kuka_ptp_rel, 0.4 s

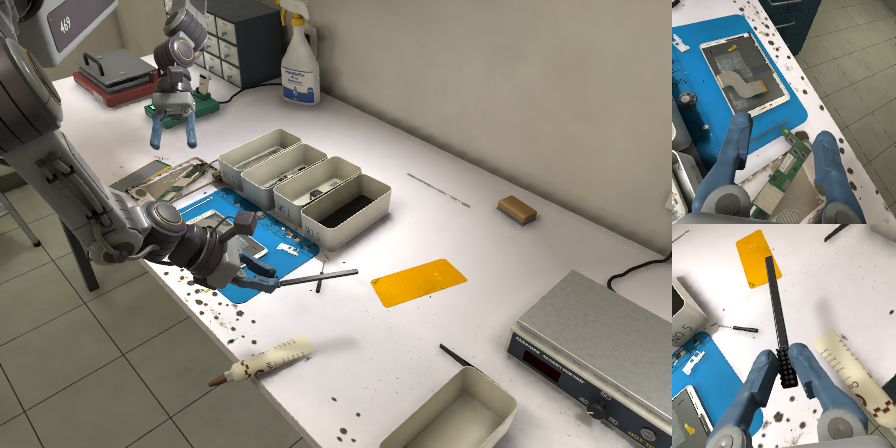R joints 90 61 15 110 -38 28 88, 369 -309 102, 74 17 -65, 23 -97 0, 10. L joints 44 55 76 134 13 24 38, 163 27 141, 5 -76 -64, -100 -6 0, 53. Torso joints 557. Base. Camera 465 -886 658, 1 79 -62, 100 -1 0

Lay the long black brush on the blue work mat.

R: PTP_REL {A1 -13.94, A2 -7.41, A3 1.23, A4 -0.06, A5 -12.20, A6 -2.77, A7 -14.19}
R: GRIP(6.8)
L: PTP_REL {A1 0.01, A2 -0.05, A3 0.01, A4 -0.03, A5 0.01, A6 0.01, A7 0.03}
SET_base({forward -0.3, left 0.1, turn_left -0.01})
